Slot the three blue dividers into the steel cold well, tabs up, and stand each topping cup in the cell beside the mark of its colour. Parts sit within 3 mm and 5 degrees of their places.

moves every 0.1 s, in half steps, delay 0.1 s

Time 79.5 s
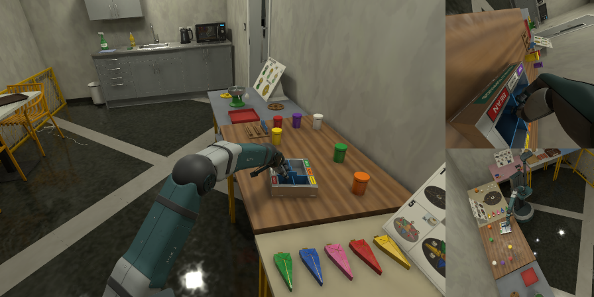C530 R557658463551586501509493599000t515539624i521552626m504553626e480584367

hold
R500502500
hold
Rt501509497m500497498
Rt501507498i499495499m500498499
Rt500502500i500498500m500499500
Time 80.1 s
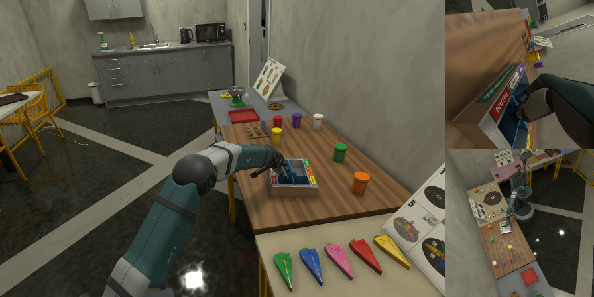C530 R557659463551586501509493599000t515539624i521552626m504553626e480584367

Rt500499500i500501500m500501500
Rt500497500i500506501m500503500
Rt500495500i500506500m500506500
Rt500490500i500514499m500510500
Rt501494500i500516499m500507500
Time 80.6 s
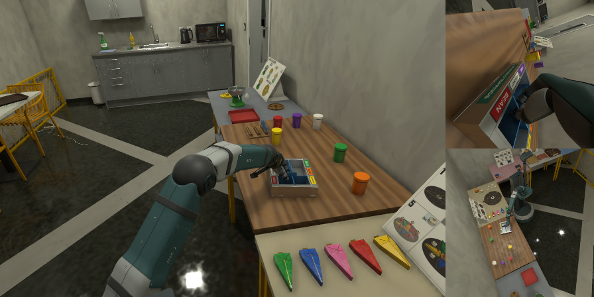C530 R557659463551586501509494599015t515531624i521559627m504561626e480584367

Rt501498500i500512499
Ri500502499
Rt500501500i500497500
Ri500496500
Ri500498500
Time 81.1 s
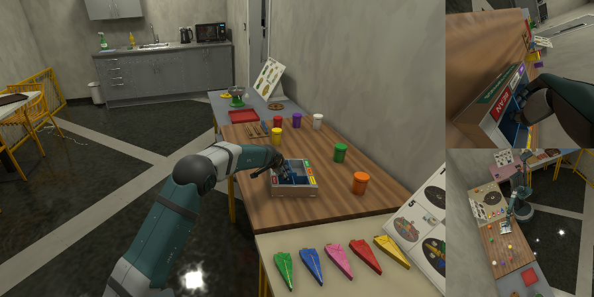C530 R557659463551586501509493599019t515530624i521564626m504563626e480584367

hold
hold
R496474501t500499500i500501500m500501500
R494444499
R490420494
R494416483
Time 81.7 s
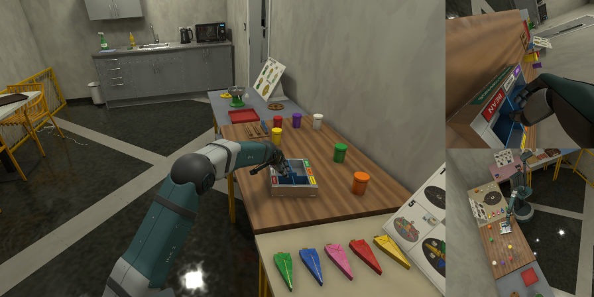C530 R556651463551586501509493599020t515530624i521564626m504564626e478580364

R505436453498504500500
R517462424498510500500
R524482410498512500500
R529494405498514500500
R530500402499514502500
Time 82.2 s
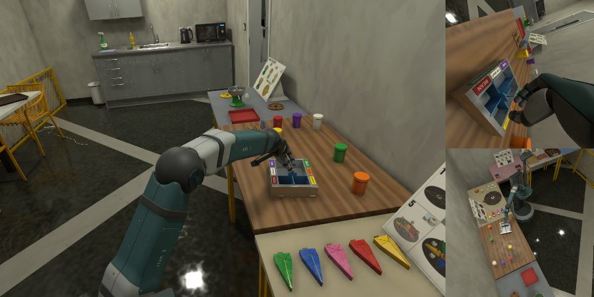C530 R559639446551586497515494599020t515530624i521564626m504564626e475570352

R530500400499514502500
R532498400498516500500
R534498401498516500500
R532496402498516500500
R530496400497516503500
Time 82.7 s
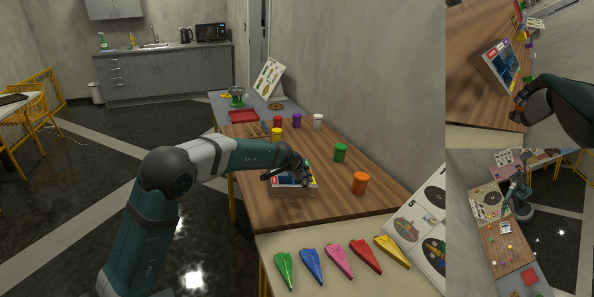C530 R567639419549586490529495595020t515530624i521564626m504564626e472564341

R529496397497518503500
R531498396498518500500
R529496397498518500500
R527496397498518500500
R529496399498518500500
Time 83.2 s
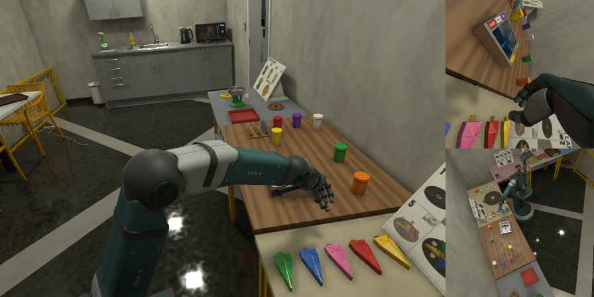C530 R574638390545587480546497589020t515529624i521564626m504564626e469560331

R532498400499518502500
R534500400499520502500
R534500400499520502500
R531498398498518500500
R529498397498518500500
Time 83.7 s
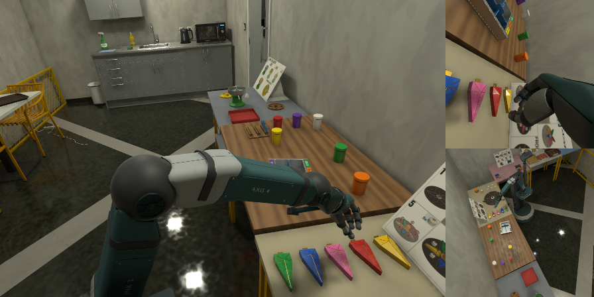C530 R581637366540587472560498580020t515530624i521564626m504564626e469559325

R527500397498520500500
R529500397499520502500
R531498398499520502500
R532496402498518500500
R528496417498514500500
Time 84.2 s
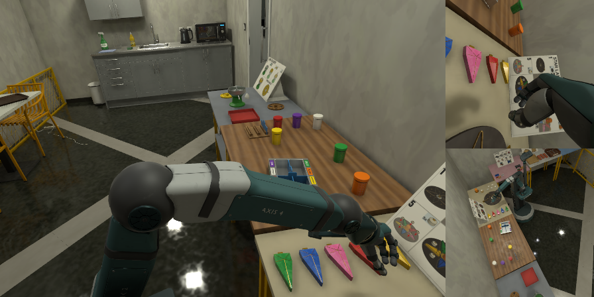C530 R589637337533588464574500567020t515530624i521564626m504564626e471559320

R519498440498510500500
R510498465500506500500
hold
hold
hold
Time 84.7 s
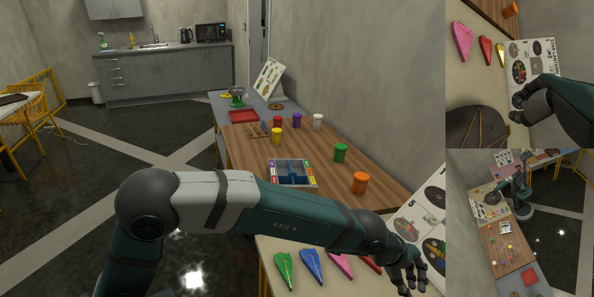C530 R592637329530588462578500563020t515530624i521564626m504564626e473560318

hold
hold
B502500499
B505500498
B508500498
B512500497
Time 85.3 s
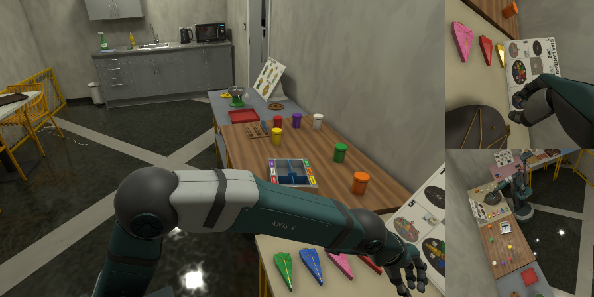C530 R591637330530587462578500563020t515530624i521564626m504564626e472560320

B516500497
B519500496
B522500495
B526500494
B529500493
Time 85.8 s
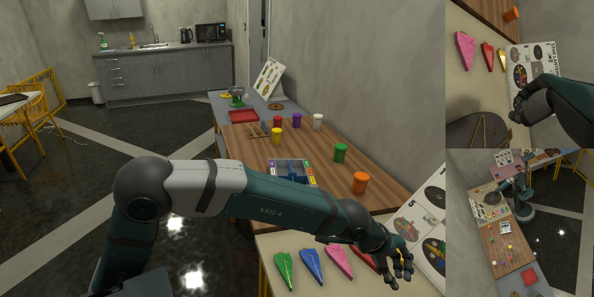C530 R587637337530588462579500562020t515530624i521564626m504564626e468560330

B532500492
B536500492
B539500491
B542500490
B545499490
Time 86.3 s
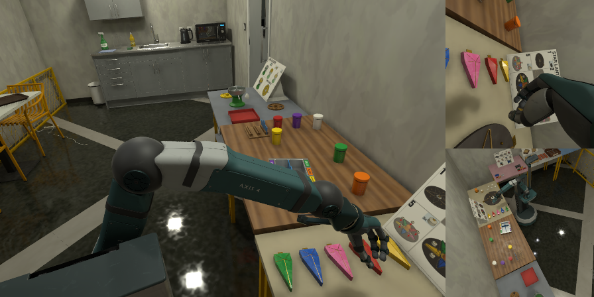C530 R581637352529587461581500559020t515530624i521564626m504564626e461560347

B548499489
B550499490
B553500490
B555499489
B558499487
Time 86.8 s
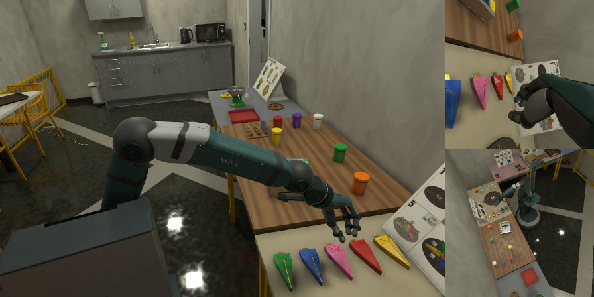C530 R571637373527587459584500555020t515529624i521564626m504564626e452560372

B560499488
B562499488
B564499486
B566499486
B568499486
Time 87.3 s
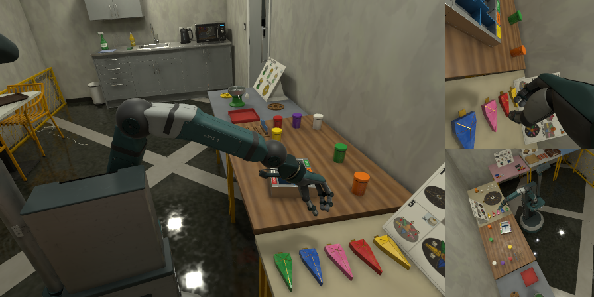C530 R562637399524587458586500551020t515530624i521564626m504564626e443560403

B570499485
B571499485
B572499485
B574499484
B575499484
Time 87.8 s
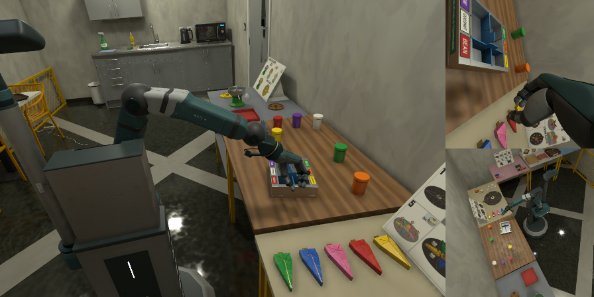C530 R553637425522587457589500546020t515530624i521564626m504564626e435560440

B575499484
B575499483
B576499483
B577499483
B577499483
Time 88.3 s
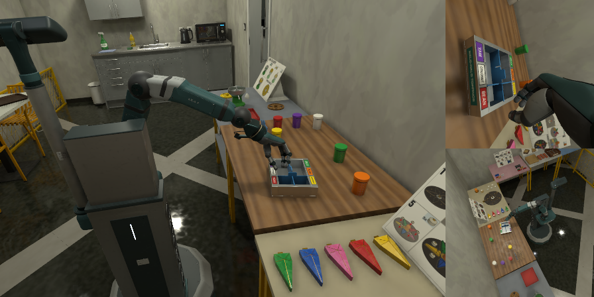C530 R545637457520587456591500541020t515530624i521564626m504564626e428560478

B577499483
B577499484
B576499483
B575499483
B575498483
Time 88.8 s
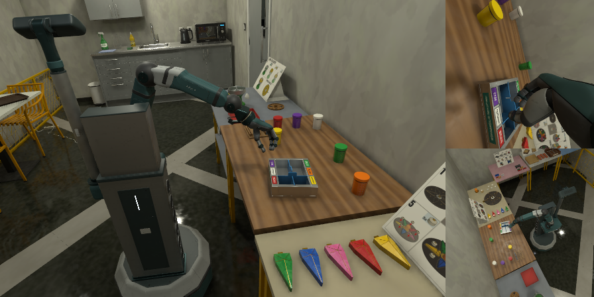C530 R539637492516587454594500534020t515530624i521564626m504564626e423560518

B575499484
B573499486
B572499485
B571499484
B569499485
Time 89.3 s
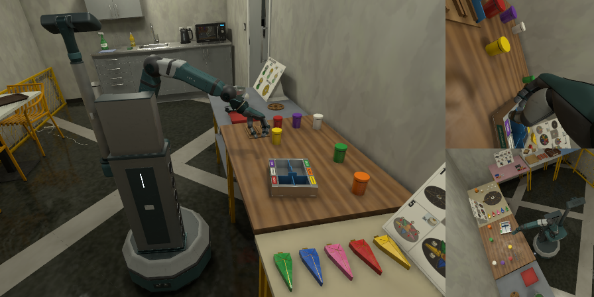C530 R536636520514587454596500529020t515530624i521564626m504564626e422560556

B567499485
B566499486
B565499487
B562499487
B560499487
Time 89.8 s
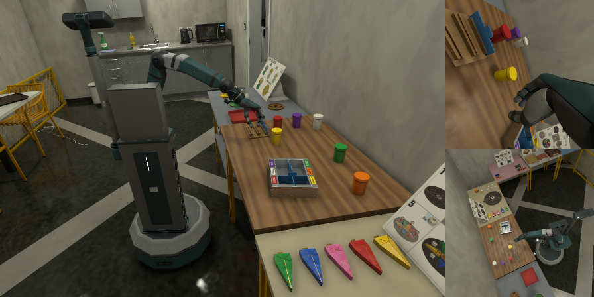C530 R534636548511587453597500524020t515530624i521564626m504564626e422560590

B557499488
B555499489
B552499490
B550499490
B547499490
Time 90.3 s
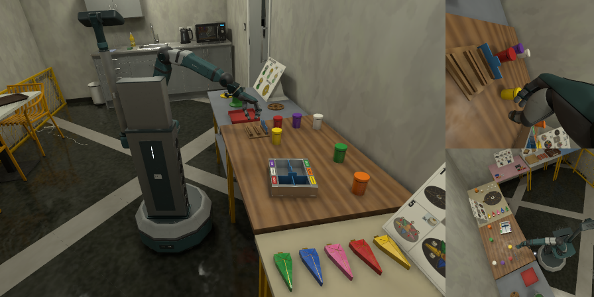C530 R534637571509587452598500519020t515530624i521564626m504564626e424560618

B545499491
B542499492
B538500493
B535500494
B532500493
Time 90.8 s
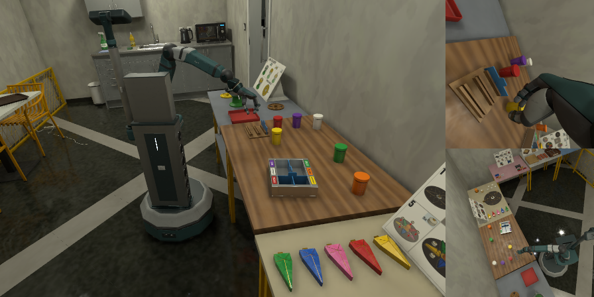C530 R534637588508587452599500516020t515530624i521564626m504564626e426560639

B529500493
B525500494
B522500495
B519500495
B515500496
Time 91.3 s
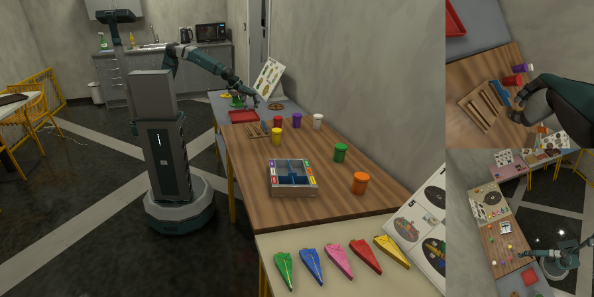C530 R535637599507587452599500514020t515530624i521564626m504564626e427560651

B512500497
B508500498
B505500498
hold
hold
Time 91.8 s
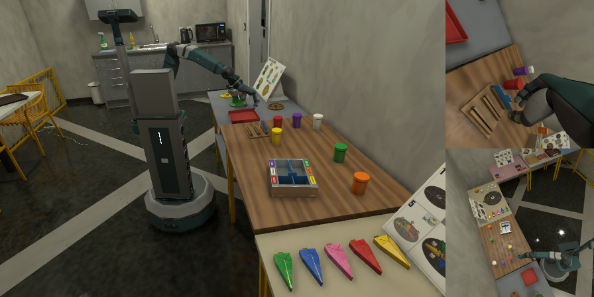C530 R535637602506587452599500514020t515530624i521564626m504564626e428560655

hold
R510504500
R524510498
R536516496502500500500
R542518494502500500500
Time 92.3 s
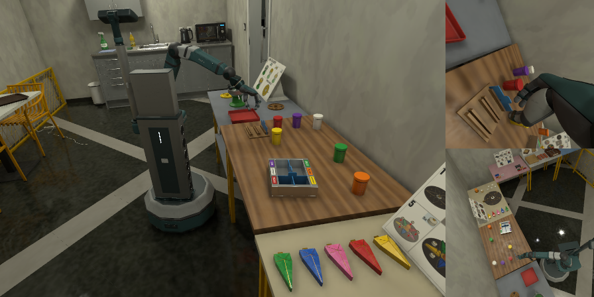C530 R539638601506588453599500514020t515530624i521564626m504564626e432562653

R544520494502500500500
R546522493i500499500m500499500
R542528494502500500500
R536534498t500501500
R526540498
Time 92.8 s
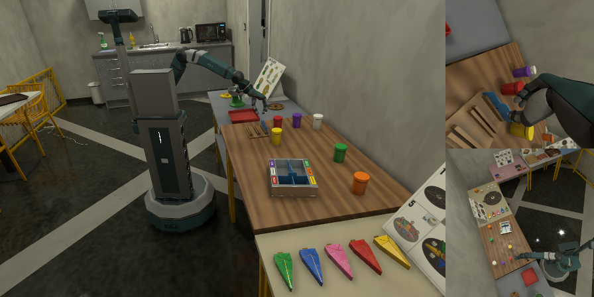C530 R551646599506589454599500514019t515530624i521563626m504563626e443568649

R516544498
R506546501
R502548501500500500500i500499500m500499500
R500538500
R498528500
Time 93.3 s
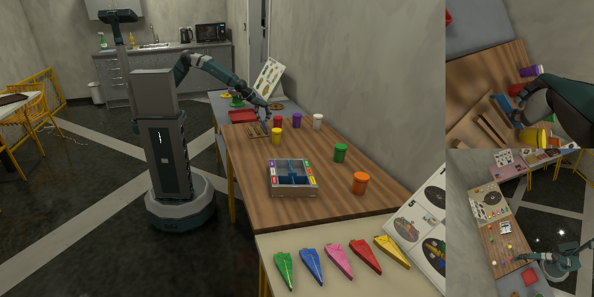C530 R553658599506589455599500514017t515530624i521563626m504563626e448572647

R498514500
hold
hold
R500500500
hold
hold
hold
R500500502
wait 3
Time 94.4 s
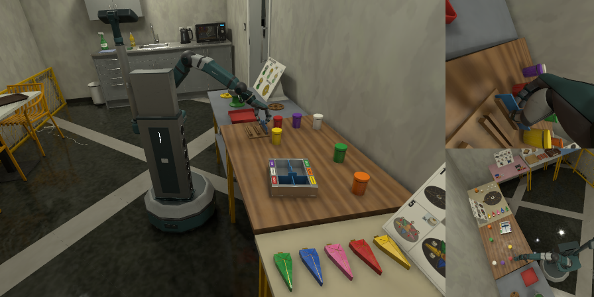C530 R553660599506589455599500514017t515530624i521562626m504562626e448573647

Rt500505500i500494500m500494500
hold
Ri500494500m500494500
Rt500504500i500494500m500494500
Rt500504500i500494500m500494500
Rt500504500m500495499
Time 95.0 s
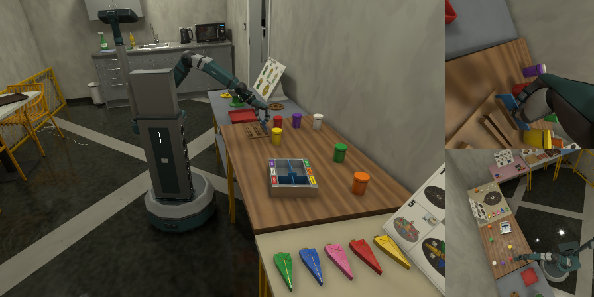C530 R553660599506589455599500514002t515537624i521554626m504553626e448573647

Rt500501500m500498499
Rt500505498i500496498m500498498
Rt501509496i500494497m501497498
Rt501510496
Rt501509497i499494498
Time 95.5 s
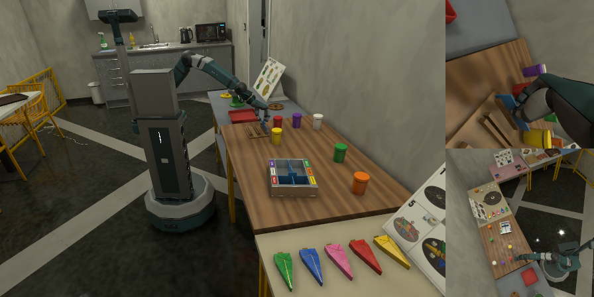C530 R553660599506589455599500514000t515538624i522552625m504552625e448573647

R498492500
R500480500
R500464500
R500452500
R498446500
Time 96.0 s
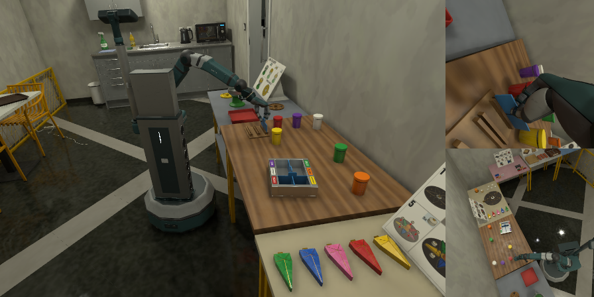C530 R553653599507589455599500514000t515538624i521551626m505552625e446571648

R496446499
R492448502
R485452506
R474458510
R462468515
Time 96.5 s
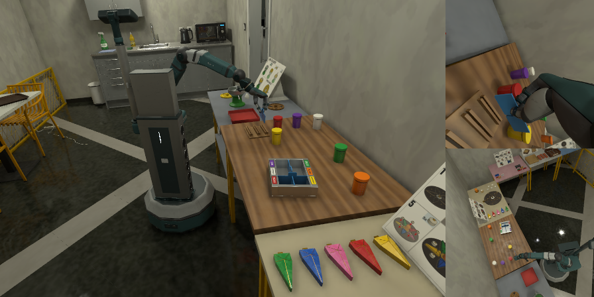C530 R548639601507589454599500514000t515538624i521551626m505552625e440566651

R457478518
R454486521
R454490521
R454490521
R457492518
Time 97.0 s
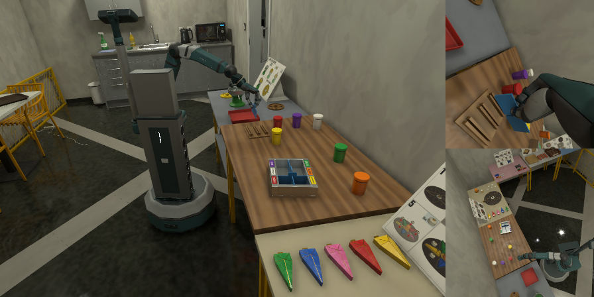C530 R537635606507589454599499514000t515538624i521551626m505552625e428560656

R466494514
R480496509
hold
hold
hold
R500500498 B499500501
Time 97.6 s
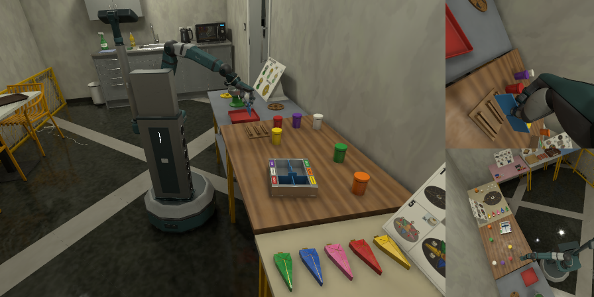C530 R532634608507589455599500514000t515538624i521551626m505552625e424558658

B497500501
B494500502
B490500503
B486500504
B482500504
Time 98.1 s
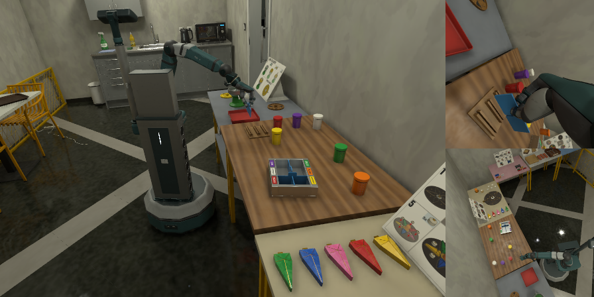C530 R532634605507589455599500515000t515538624i521551626m505552625e423558654

B479500505
B475500506
B472500507
B468500507
B465500508
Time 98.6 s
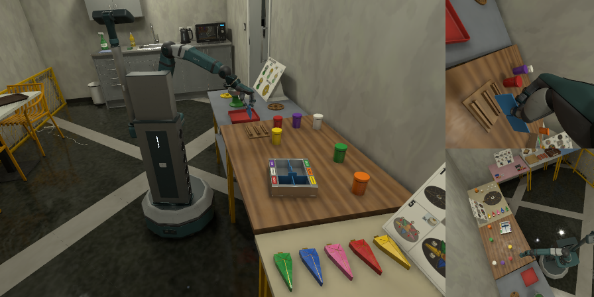C530 R532634596508589455599500517000t515538624i521551626m505552625e421558641

B462500509
B459500510
B456499511
B453499512
B450499511
